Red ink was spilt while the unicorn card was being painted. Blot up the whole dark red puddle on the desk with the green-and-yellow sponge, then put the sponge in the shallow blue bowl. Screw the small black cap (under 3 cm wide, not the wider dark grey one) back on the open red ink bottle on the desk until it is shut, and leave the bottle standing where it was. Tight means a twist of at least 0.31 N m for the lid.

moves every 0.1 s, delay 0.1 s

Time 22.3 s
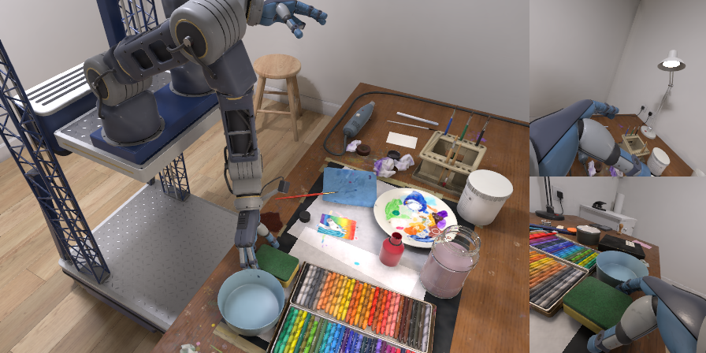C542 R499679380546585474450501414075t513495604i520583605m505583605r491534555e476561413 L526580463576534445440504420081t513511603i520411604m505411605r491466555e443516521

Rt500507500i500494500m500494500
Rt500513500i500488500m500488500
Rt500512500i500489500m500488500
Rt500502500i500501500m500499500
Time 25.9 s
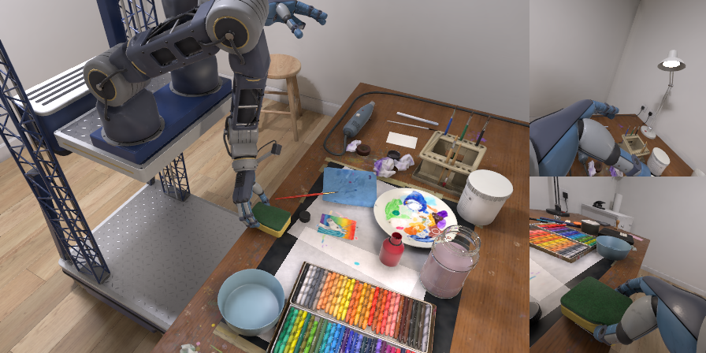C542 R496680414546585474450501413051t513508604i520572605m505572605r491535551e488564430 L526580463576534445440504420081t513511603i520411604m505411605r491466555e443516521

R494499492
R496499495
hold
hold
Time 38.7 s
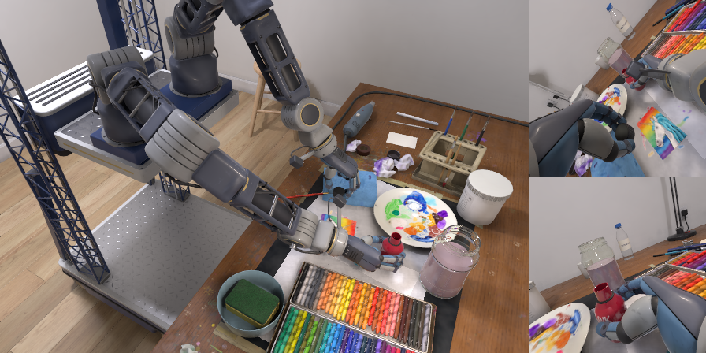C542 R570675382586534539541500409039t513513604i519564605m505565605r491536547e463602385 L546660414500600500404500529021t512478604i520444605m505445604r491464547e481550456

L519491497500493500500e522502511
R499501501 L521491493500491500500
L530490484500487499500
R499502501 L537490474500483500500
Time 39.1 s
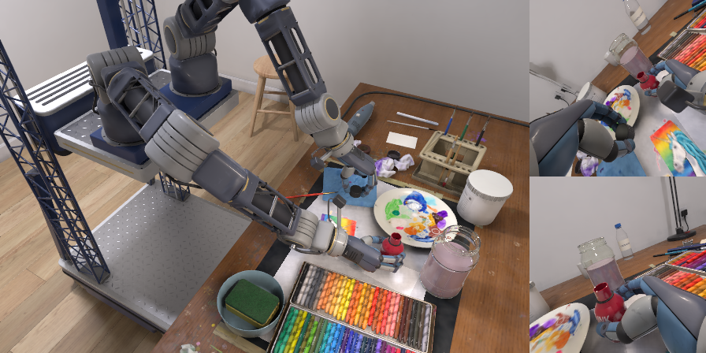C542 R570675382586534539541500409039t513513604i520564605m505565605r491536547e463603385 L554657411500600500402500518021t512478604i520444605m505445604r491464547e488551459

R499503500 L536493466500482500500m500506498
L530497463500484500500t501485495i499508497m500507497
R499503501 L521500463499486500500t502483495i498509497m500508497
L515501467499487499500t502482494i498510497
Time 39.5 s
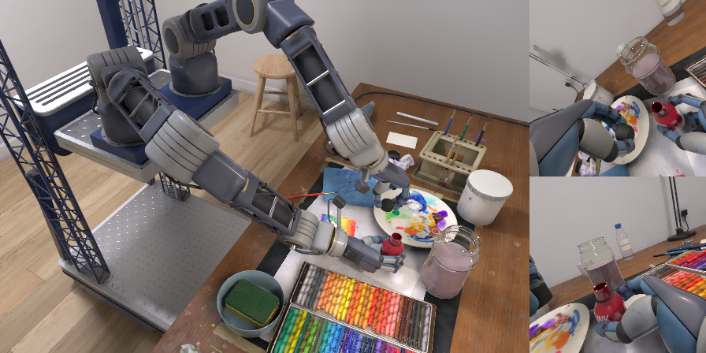C542 R570676382586534539541499409039t514513604i520564605m505565605r491536547e463603385 L569655396500600501400500493020t512477604i520444605m505445604r491464547e500567456

L507501469499489499500t502480493i498511497m500509496
L501502473500491499500t502479493
L498501481500493499500i499512497m500510496
Rt500535488m500481494r500501500 Lt502483495i499510497m500508497
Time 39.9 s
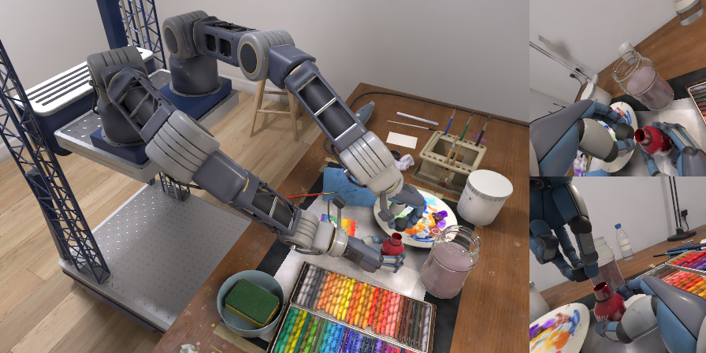C542 R570676382586534539541499409039t514513604i520564605m505565605r491536547e463603385 L571657384500600501402500478020t513477604i520444605m505445604r491464547e501590447

L499498499t501487496i499508498m500506498
Li499507498
Lt501488497m500505498
L500500501t501488497
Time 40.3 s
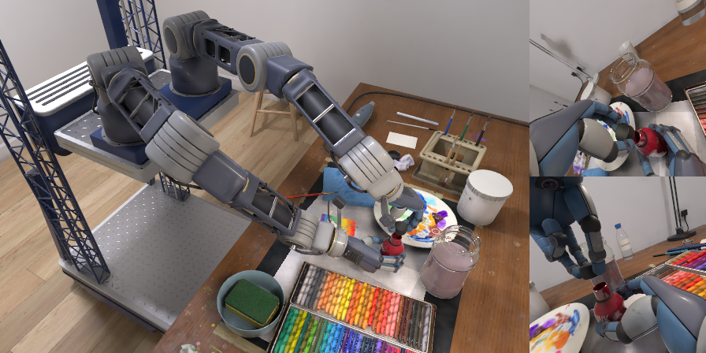C542 R570676382586534539541499409039t514513604i520564605m506565605r491536547e463603385 L571657383500600501403500476020t512477604i520444605m505445604r491464547e500595446

L499503500499500500500
L498505500
L498505500
L498505500
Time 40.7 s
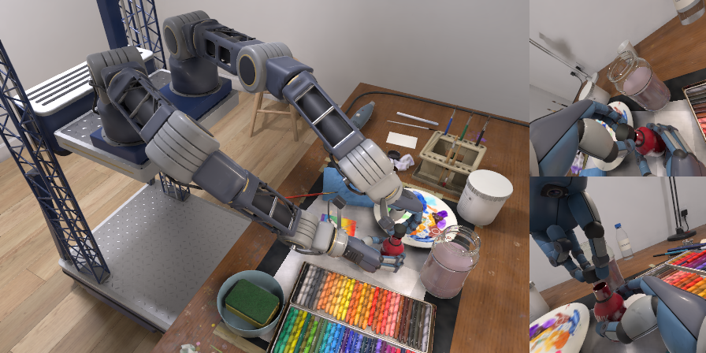C542 R570676382586534539541499409039t514513604i520564605m506565605r491536547e463603385 L570658382500600500403500476021t512478604i520444605m505445604r491464547e500596446

L499504500
L499503501
L499503501
L500503501
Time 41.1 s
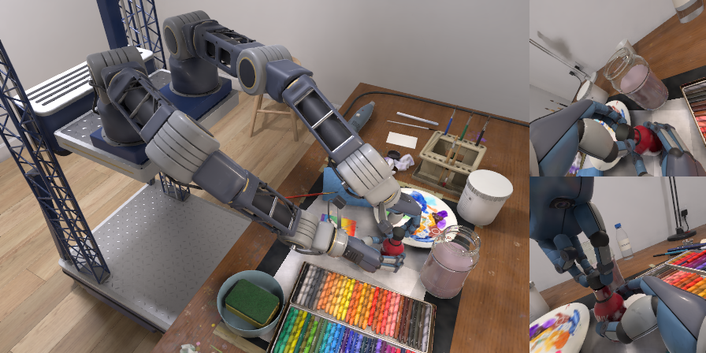C542 R570676382586534539541499409039t514513604i520564605m506565605r491536547e463603385 L570661382500600500403500476021t512478604i520444605m505445604r491464547e500597445

L500503501
L499503501
hold
Lt502484495i498508498m500506498
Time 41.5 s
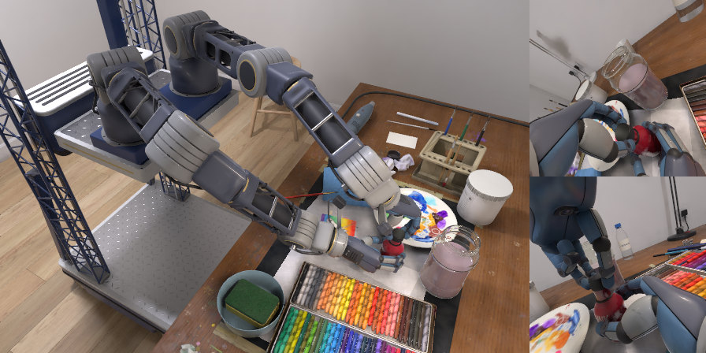C542 R570676382586534539541499409039t514513604i520564605m506565605r491536547e463603385 L570662382500600500403500476021t512478604i520445605m505445604r491464547e500598445

Lt502481494i498509497m500508497
Lt502479493i498511497m500509497
L499500502t502478493
L499498502
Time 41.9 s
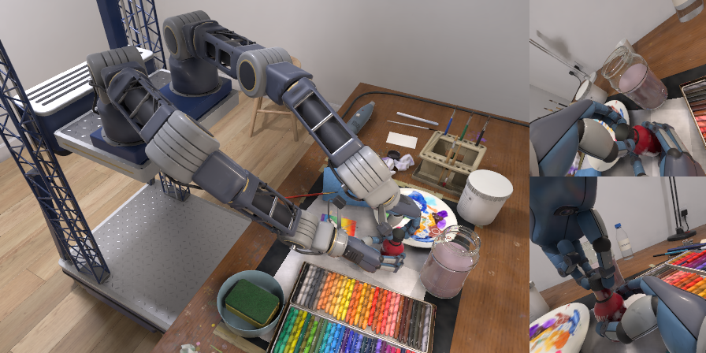C542 R570676382586534539541499409039t514513604i520564605m506565605r491536547e463603385 L570662382500600500403500476020t512477604i520444605m505445604r491464547e500598445

L500497503
L500498503t502483495i499510497m500508497
L500499502t501488497i499507498m500506498
L499501501t501489497
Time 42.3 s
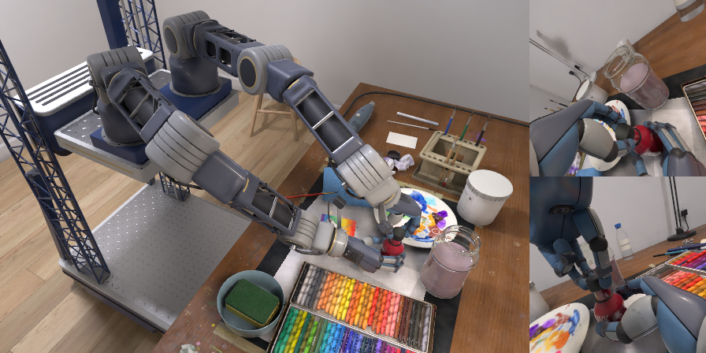C542 R570676382586534539541499409039t514513604i520564605m506565605r491536547e463603385 L570661383500600500403500476020t512477604i520444605m505445604r491464547e501597446

Rt499535488 L499502501m500505498
Li499506498
Lt501489497
hold
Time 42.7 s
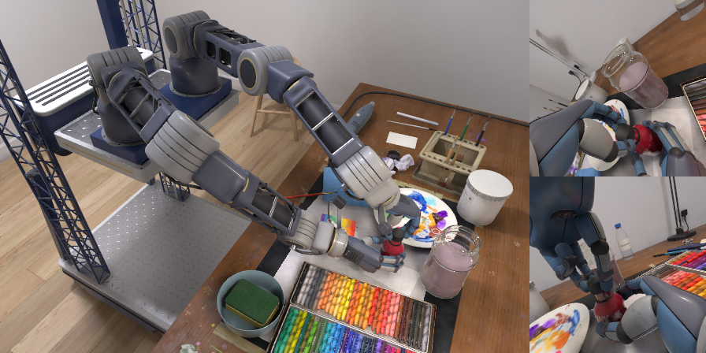C542 R570676382586534539541499409039t513513604i520564605m506565605r491536547e463603385 L570662383500600500403500476021t512478604i520444605m505445604r491464547e501597445

Lt501488497i499507498
L499500501t502480493i498510497m500509496
L499503501t503478492i498511497m500510496
L500503501500507500500t503476492i498513497m500511496
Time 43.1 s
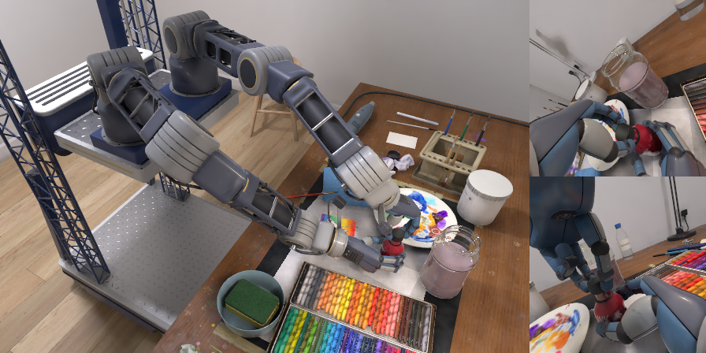C542 R570676382586534539541499409039t513513604i520564605m506565605r491536547e463603385 L570662383500600500403500476020t512477604i520444605m505445604r491464547e501597445

L500501501500519500500i498513496e503469508
L500498501499528500500t502475491i498514495m500512495
L499498502499534500500t502472489i498515495m500513494
L499498502500539500500t502469486i498517494m499514493
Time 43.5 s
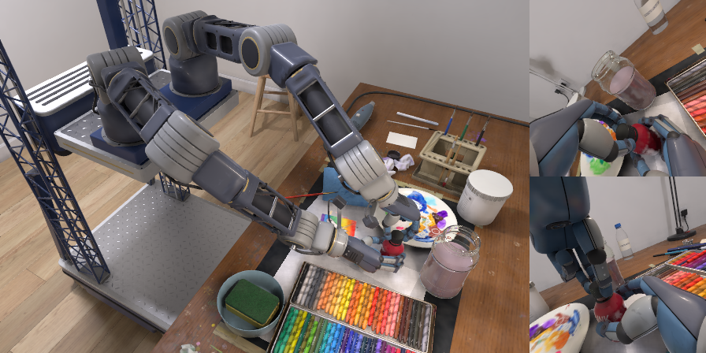C542 R570676382586534539541499409039t513513604i520564605m506565605r491536547e463603385 L570664383500600499401500513020t513477604i519444605m505446604r491464547e503583451

L499499501500543500500t503467485m499515492
L499500501500544500500i498518493
L499500501500542500500t502468486e536507539
L499500501500539501500
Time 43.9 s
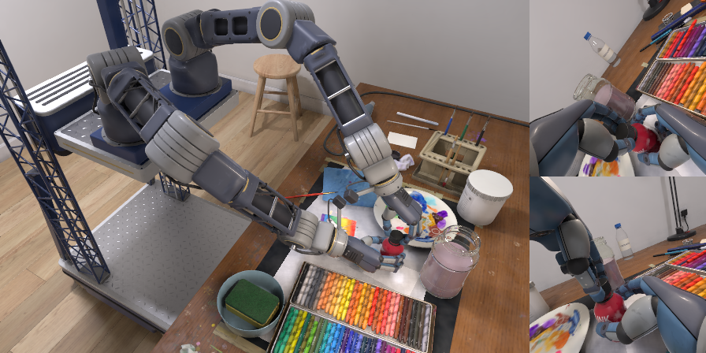C542 R570676382586534539541499409039t513513604i520564605m506565605r491536547e463603385 L570664383500600500428500569019t513477604i520444605m505446604r491464547e516580465

L500499501500533501500
L500499502499519500500
L500498502
L499498501500501501500
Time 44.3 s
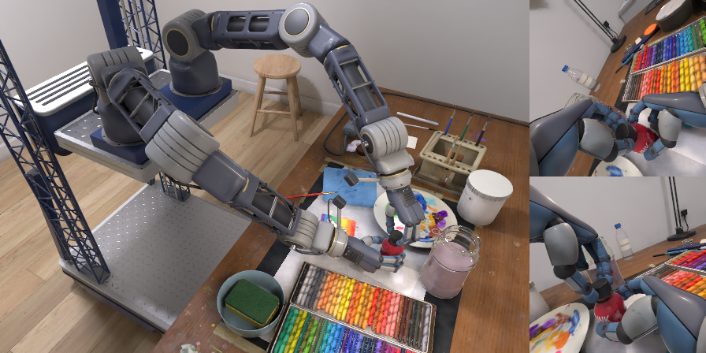C542 R570676382586534539541499409039t513512604i520564605m506564605r491536547e463603385 L570664383501600499452501588019t513477604i520444605m505446604r491464547e524587473

hold
hold
L499499501t501478492i499512496m500511495
Lt500495499i500503499m500503499
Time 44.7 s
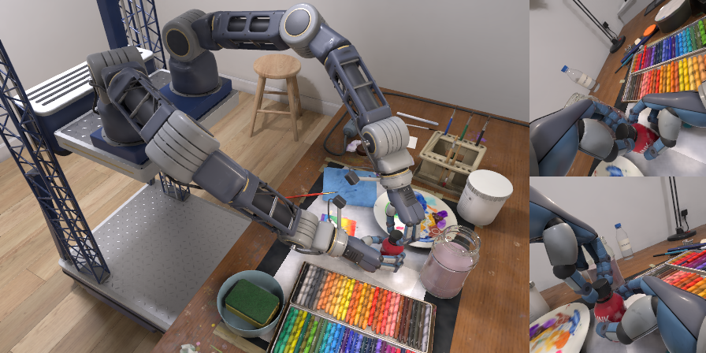C542 R570676382586534539541499409039t513512604i520564605m506564605r491536547e463603385 L570664383500600500452500588019t513477604i520444605m505446604r491464547e525587474

Lt500502500i500499500m500499500
Lt500504500i499497500m500496500
Lt500507500i499494500m500494500r500500501
Lt500508500i499492500m500491500r500501504
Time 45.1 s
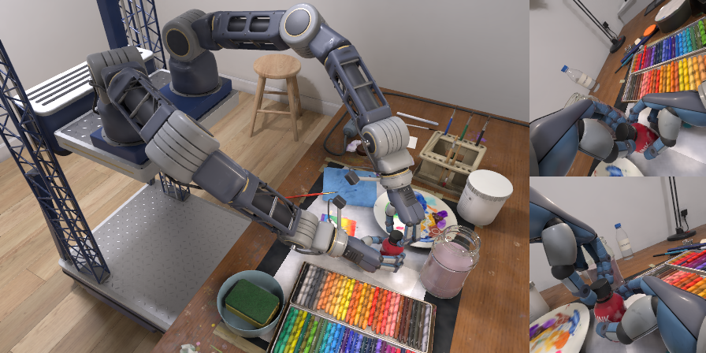C542 R570676382586534539541500409039t513513604i520564605m506564605r491536547e463603385 L570664383500600500452500588025t513480604i520441605m505442605r491464547e525588474

Lt500505500m500494501r500501504
Li500498500r500501505
L499499501500495500500r500501504
L499499500500482500500i501501500r500501504e483482480
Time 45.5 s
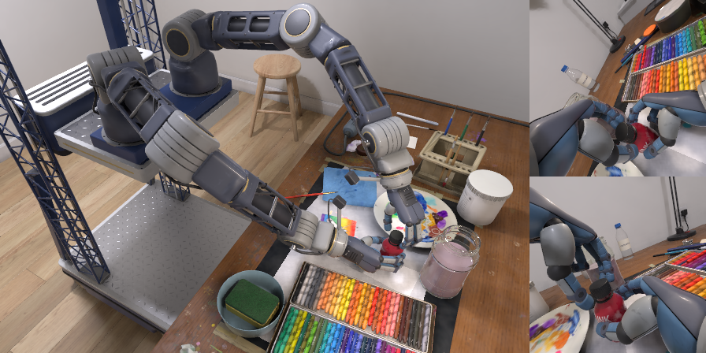C542 R570676382586534539541500409039t513513604i520564605m506564605r491536547e463603385 L570664383500600500451500587038t513486604i519435605m505435605r491466552e525588474

L499499500500470500500
L500498500500462500500
L501498501500457500500
L501497500500455499500
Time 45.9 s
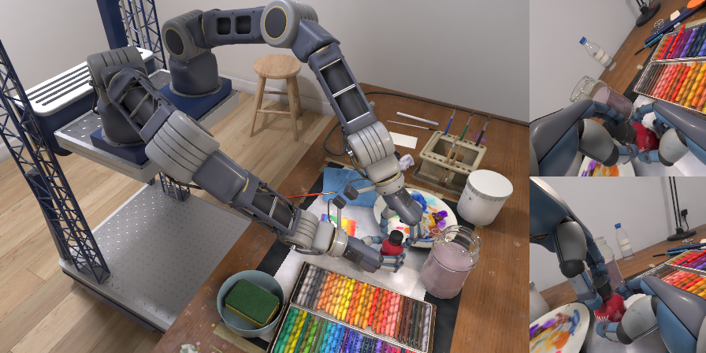C542 R570676382586534539541500409039t513513604i520564605m506564605r491536547e463603385 L571664383499600499413499550038t513486604i520435605m505435606r491466555e510579459

L500497500500456499500
L500499500501461500500
L500500500501467500500
L499500501501471500500
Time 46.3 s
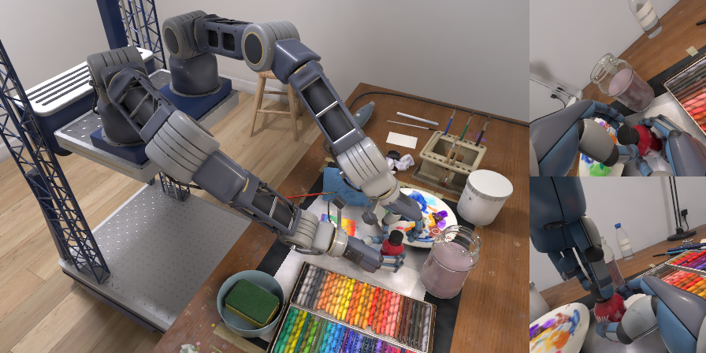C542 R570676382586534539541500409039t513513604i520564605m506564605r491536547e463603385 L571663383499600499400499500038t513486604i520435605m505435606r491466555e504586450

R499502502 L498499501500480500500
L498499502500491500500
hold
L499499501
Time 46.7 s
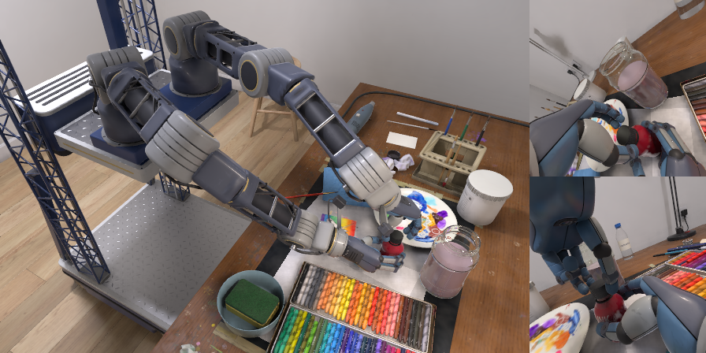C542 R570676382586534539541500409039t513513604i520564605m506565605r491536547e463603385 L571663383500600499403499476038t513486604i520435605m505435606r491466555e501599446

Lt500498500i500503500m500503500
R499503501 L499499500t500495500i500505500m500505500
Li500506500m500505500
Lt500496500i500506500m500506500
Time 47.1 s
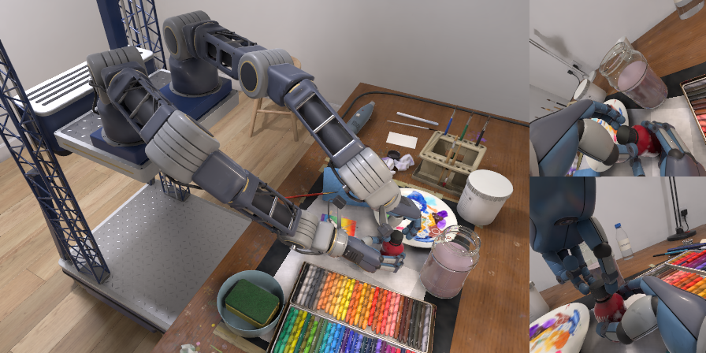C542 R570676382586534539541500409039t513513604i520564605m506564605r491536547e463603385 L571663382500600499403500476032t513483604i520439605m505439606r491466555e501599446

Lt500496500i500506500m501505500
L499499501i500506500m501506500
Lt500501500i500506500m500506500
Lt500498499i499502499m500502499
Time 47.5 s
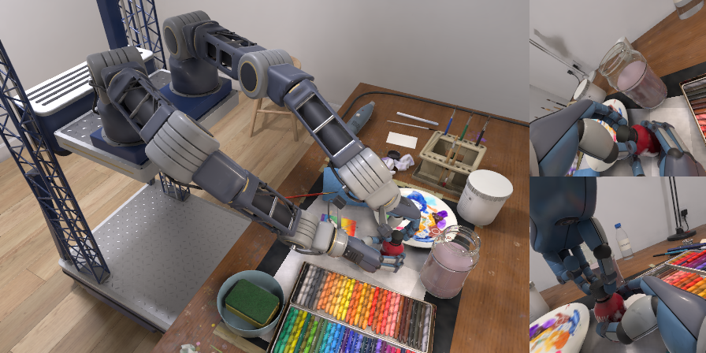C542 R570676382586534539541500409039t513513604i520564605m506564605r491536547e463603385 L571663382500600500403500476023t513481605i520445606m506445606r491466555e501600445

Lt501484496i498507498m499506497r500500499
Rt501536489m499482495 Lt503471490i498512495m499511494r500500497
Lt504466485i498517493m499515492
L500499500500508500500t504467486
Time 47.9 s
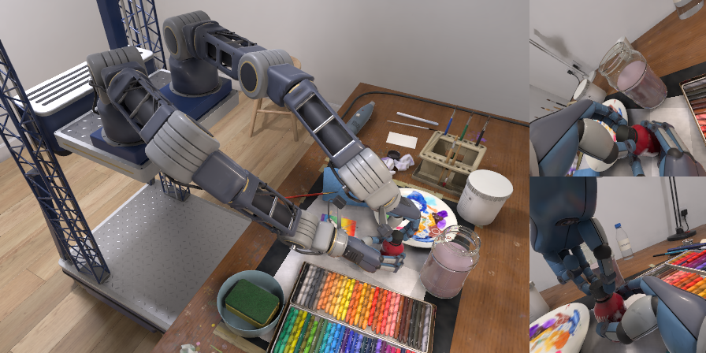C542 R570676382586534539541500409039t513513604i520564605m506565605r491536547e463603385 L571664382500600500403499476020t513478604i520447605m505446605r491466554e501600445

L500499500500519500500i497518493m500516493r500500498e502466508
L500499501500526500500r500500498
L499499502500531499500i496517494r500500498
L499499501499538500500
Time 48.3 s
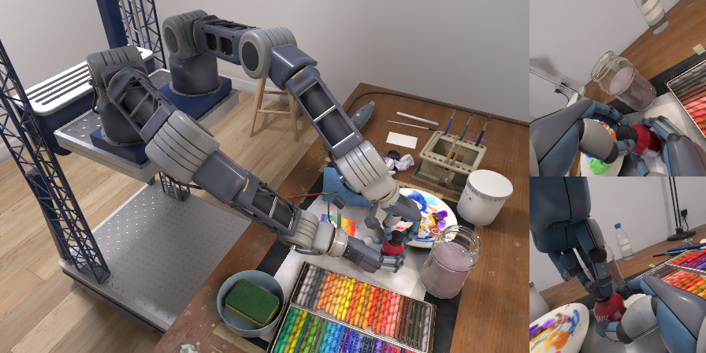C542 R570676382586534539541499409039t513513604i520564605m506565605r491536547e463603385 L571664382500600500400500505019t513479604i522448605m505447605r491466551e502589448

L499500501499543501500t504467485r500499498
L499500501500544500500
L498500500500540500500
L499500500499528500500i495517493m499516492r500499498
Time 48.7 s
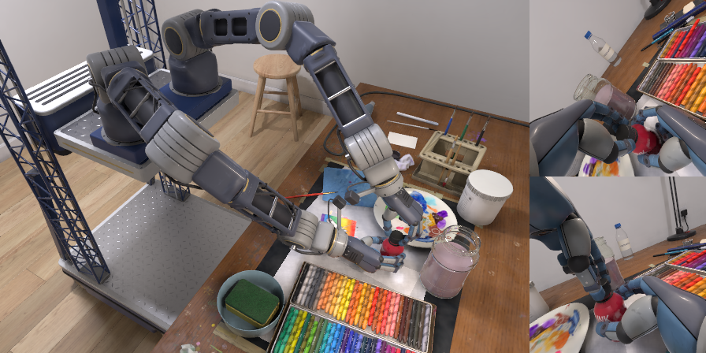C542 R570676382586534539541499409039t513513604i520564605m506565605r491536547e463603385 L571664382500600500422500562019t513478604i522447606m506446605r491465549e511579460

L499500501499516500500
L499500501500510501500
L499500501500508501500
L499500501500508501500
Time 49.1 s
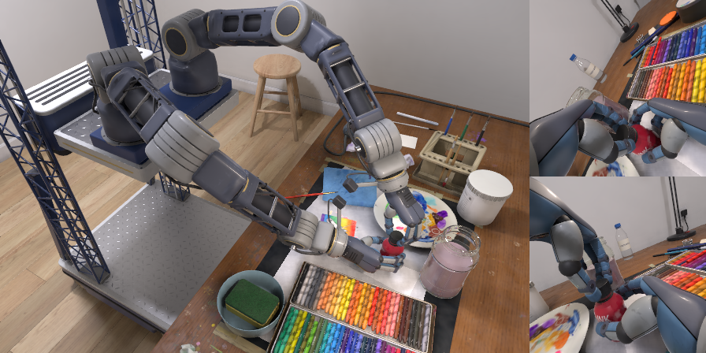C542 R570676382586534539541499409039t513513604i520564605m506565605r491536547e463603385 L571664382500600499440501580019t513478604i521447606m506446605r491465547e521584470

L499500501500508500500
L499500501500508500500
L499500501500508500500
L496502500501509501500
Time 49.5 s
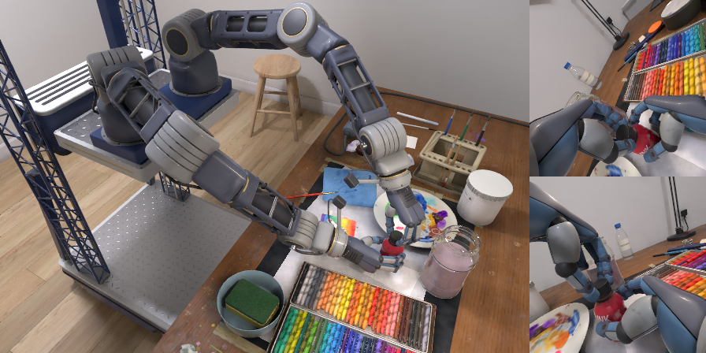C542 R570676382586534539541499409039t513513604i520564605m506565605r491536547e463603385 L570664382500600499449501586019t513478604i521447606m506446605r491465547e523586472

L494503499501510501500e513529515
L498500501500508500500e517537519
L503499503
hold
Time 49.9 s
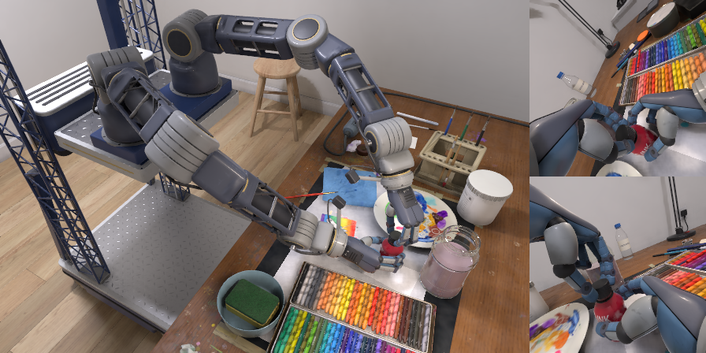C542 R570676382586534539541499409039t513513605i520564605m506565605r491536547e463603385 L570664382500600500460500592019t512478604i520447605m506446605r491465547e528596478

hold
hold
hold
Lt504476492i497513495m499512495r500499500
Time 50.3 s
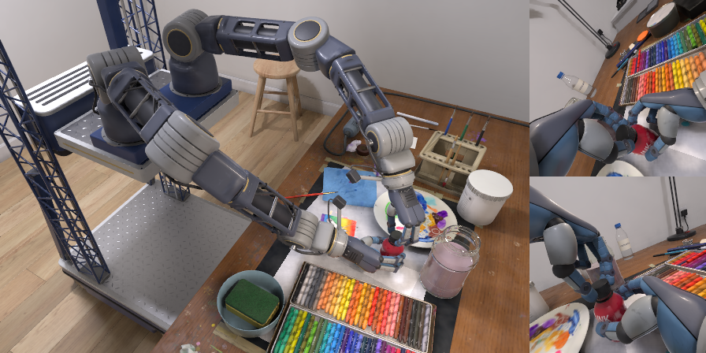C542 R570676382586534539541499409039t513513605i520564605m506565605r491536547e463603385 L570664382500600500460500592019t512478604i520447605m506446605r491465547e529597479

Lt501493499i499504499m500504499r500499500
Lt500501500i500499500m500499500r500501500
Lt500503500i500497500m500496500r500501500
Lt500504500i500494500m500494500
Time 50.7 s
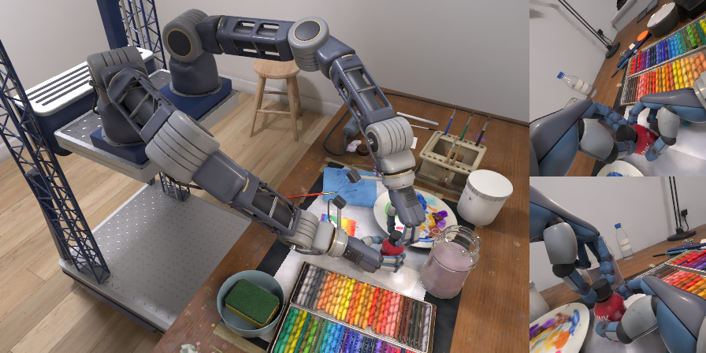C542 R570676382586534539541499409039t513513605i520564605m506565605r491536547e463603385 L570664382500600500460500592023t512480604i521445606m506444606r491465547e529597479

Lt500508500i500489500m500490500r500501504
Lt501505500m500493500
Li500496500m499497500r500500505
Lt501500500r500500505
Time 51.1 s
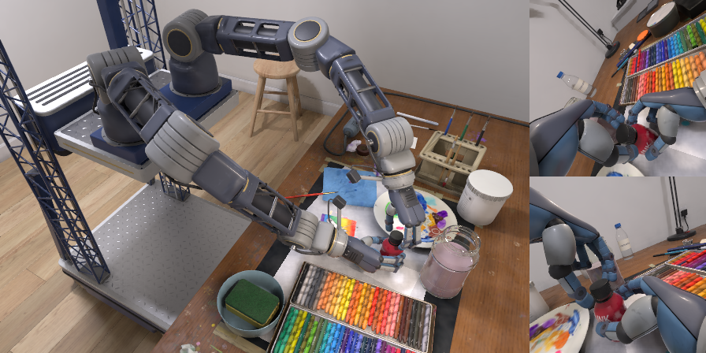C542 R570676382586534539541499409039t513513605i520564605m506565605r491536547e463603385 L571664382500600500460500592039t512486604i521435606m506435605r491466551e529597479

hold
L499499501500497500500
L499499501500485500500t500499500
L499499500500473500500
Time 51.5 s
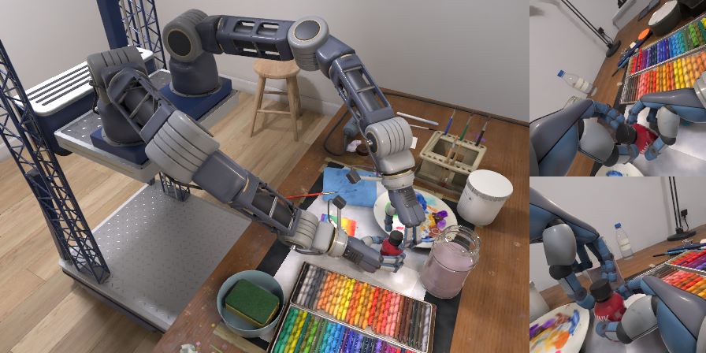C542 R570676382586534539541499409039t513513605i520564605m506565605r491536547e463603385 L571664382500600500456500590038t513486604i520435606m505436605r491466555e529597479

L499499500500467500500
L499499501500463500500
L500498501500459500500
L500498501499456500500
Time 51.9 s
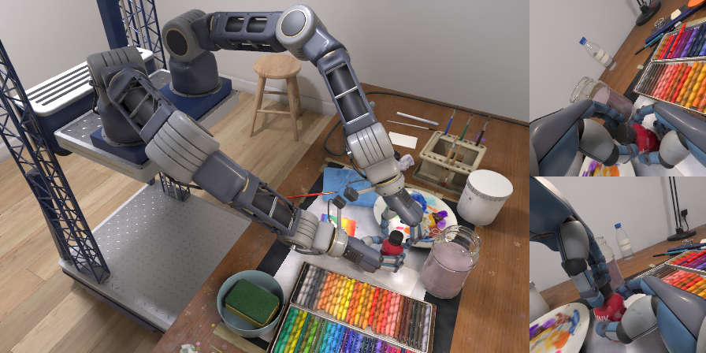C542 R570676382586534539541499409039t513513605i520564605m506565605r491536547e463603385 L571664382500600500414500550037t513485604i520435606m505436605r491466555e520586467

L500499501500455500500
L499499501500460500500
L498499500500467500500
L499499501500471500500
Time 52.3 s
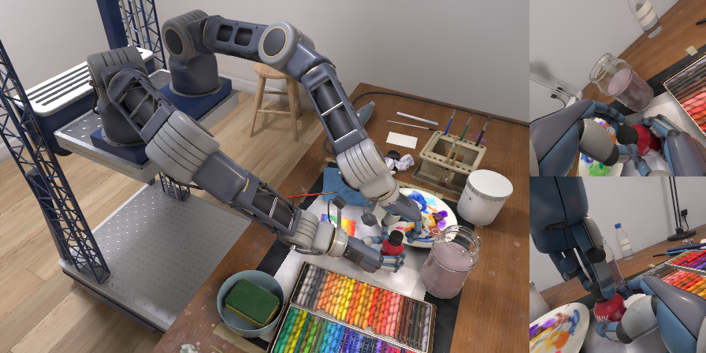C542 R570676382586534539541499409039t513513605i520564605m506565605r491536547e463603385 L571664382500600499400500500037t513485604i520435606m505436605r491466555e513591457

L499500501501480500500
hold
L499500502500498500500
R499502502 L499499502
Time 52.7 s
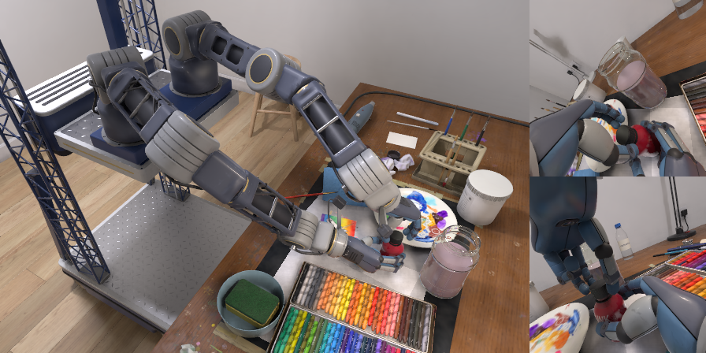C542 R570676382586534539541499409039t513513605i520564605m506565605r491536547e463603385 L571664382500600500403500477037t513485604i520435606m505436605r491466555e505602449

L499499501
Lt500498500i499504500m500503500
R499502501 L499499500t500495500i499507500m500505500
L499499499m500505500
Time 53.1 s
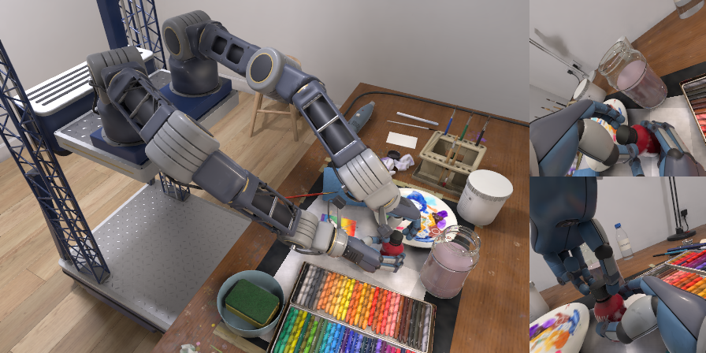C542 R570676382586534539541499409039t513513605i520564605m506565605r491536547e463603385 L571664382500600499403500476035t513485604i520438606m505437605r491466555e506602449

Lt500496500i500507499m500505499
Lt500496500i500507500m500505500
Lt500496500i500506500m500505500
Lt500501500i500501500m500504500
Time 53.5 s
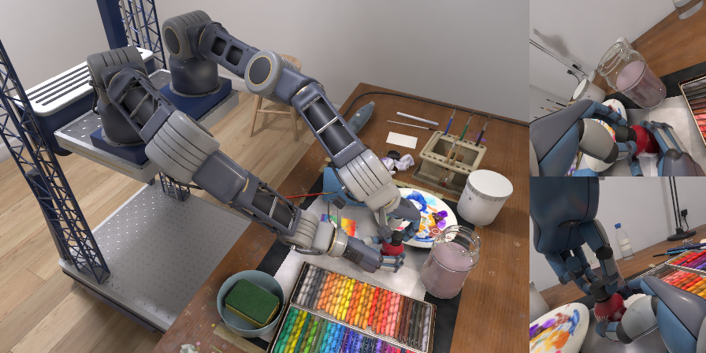C542 R570676382586534539541499409039t513513605i520564605m506565605r491536547e463603385 L571664382500600500403499476024t513481605i520445606m505444605r491466555e505603448

Lt500497499i500503499m500501499
Lt501483495i499509497m500506497r500500499
Lt503470489i498515494m500512494r500500498
L498499501500501500500t504466486i497518493m499515493
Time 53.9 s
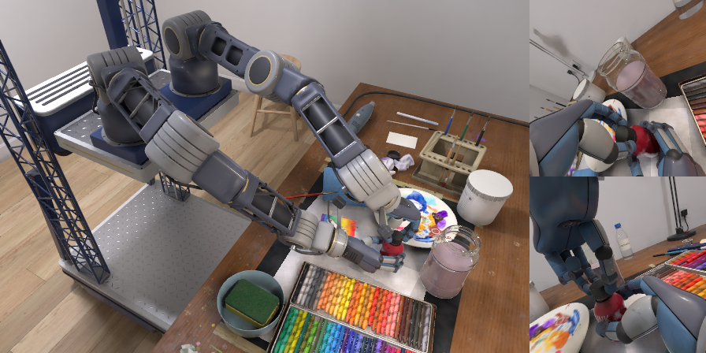C542 R570676382586534539541499409039t513513605i520564605m506565605r491536547e463603385 L571664382500600500403500476020t513479604i520447605m505445605r491466554e505603448

L499498501500508500500m499515493r500500498
L500498501500519500500i497518493r500500498
L500499501500525500500r500500498
R499502502 L499498501500530500500r500500498
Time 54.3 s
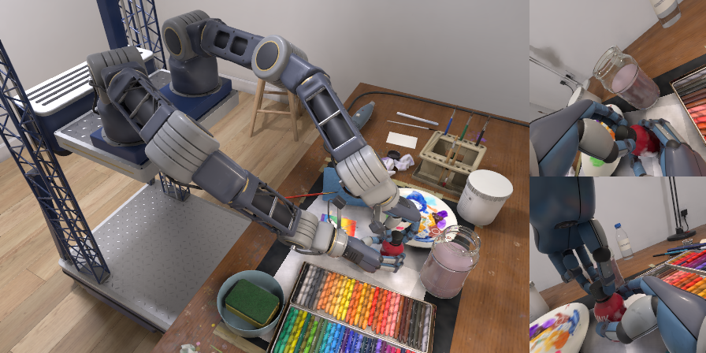C542 R570676382586534539541499409039t513513605i520564605m506565605r491536547e463603385 L571664382500600500400500494019t513478604i520447605m504446604r492466552e509597452

L499498501499538500500
L499499501499543500500r500500498
L499499501499543500500
L499499500500542500500
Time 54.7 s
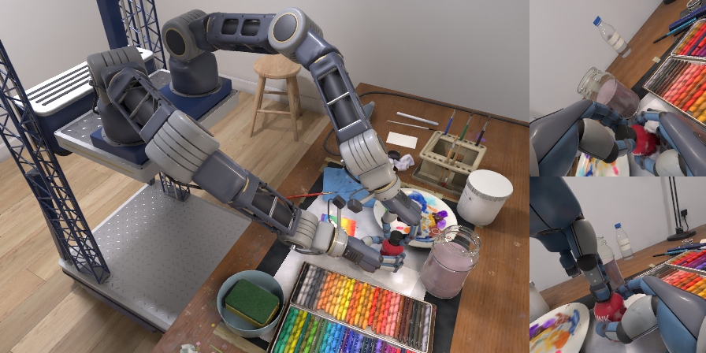C542 R570676382586534539541499409039t513513605i520564605m506565605r491536547e463603385 L570664382500600500413500548019t513478604i521448605m504446604r492466550e518587465

L499499500500539500500r500499498e524525530
R499502501 L499499500499536500500e523539529
L500498501499528500500
L501498502499515500500
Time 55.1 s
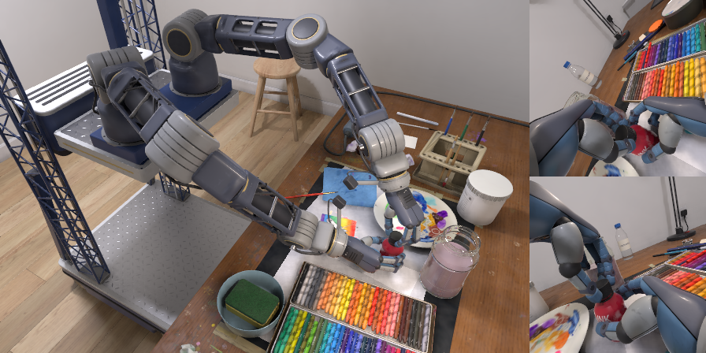C542 R570676382586534539541499409039t513513605i520564605m506565605r491536547e463603385 L570664382500600500451500587019t513478604i521448605m504446604r491465548e528595477

hold
L500498501
hold
Lt501481494i497511497m500508497
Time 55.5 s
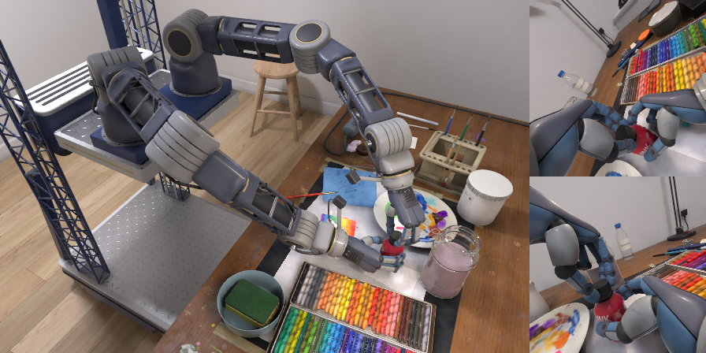C542 R570676382586534539541499409039t513513605i520564605m506565605r491536547e463603385 L570664382500600499458501591019t513478604i521448605m504446604r492465548e530599480

Lt500498500i500501500m500501500
Lt500502500i500498500m500498500
Lt500504500i501496500m500496500
Lt500507499i500489499m500491500r500501502
